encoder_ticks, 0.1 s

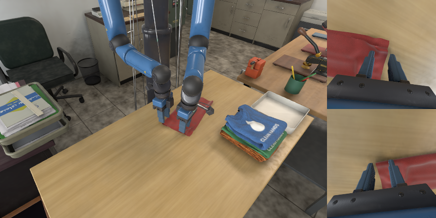R joints -38 3 89 0 -88 -18, 391 29 36, 6 5 -100, -83 56 -2, 34. L joints -13 5 87 3 -92 -111, 452 118 35, -1 -5 -100, 83 -56 2, 34. Torso joints 778. Base. Camera 1023 4 650, -75 3 -66, 3 100 0
1614,2087,3062,2050,1048,1848,34,1901,2100,3043,2083,1000,782,34,778,0,0,2048

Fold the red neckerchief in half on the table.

1627,2091,3025,2067,1083,1825,34,1895,2110,3000,2071,1024,799,34,778,0,0,2048
